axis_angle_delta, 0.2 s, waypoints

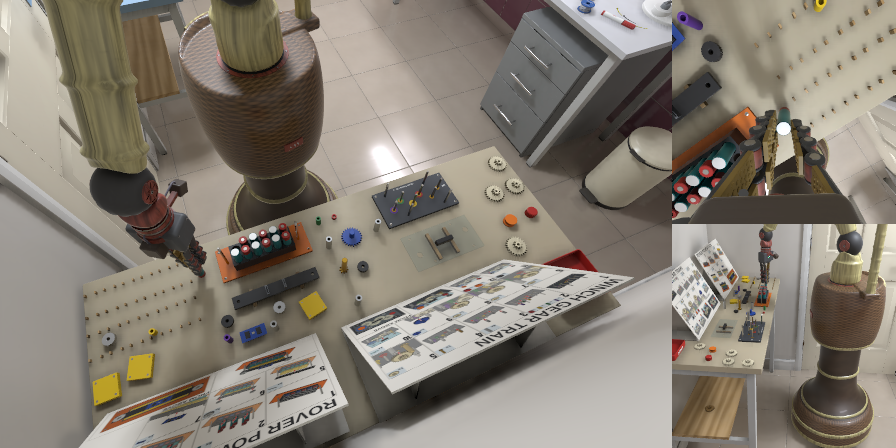R 410 -376 74, 0 0 -100, -71 -71 0, 17. Base. Camera 812 -298 774, -38 29 -88, 57 82 2

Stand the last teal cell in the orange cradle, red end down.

position: 0.1 0.0 0.8; rotation: -0.74 -0.67 -0.03 0.6; gripper: 0.0
base: 0.1 0.1 0.0
